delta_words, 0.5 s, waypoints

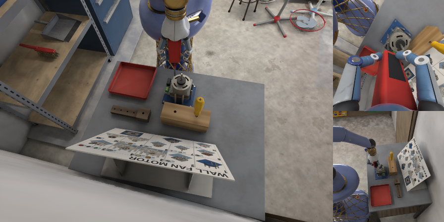R 10 472 453, -1 100 -4, -11 -4 -99, 38, tips 0 -23 145, 24 14 145, -27 16 145. Base. Camera 688, -4 90 43, 100 5 0

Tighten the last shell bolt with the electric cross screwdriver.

R down 5 away 1 tipaway 0 close 15t498514494i462490477m544485472
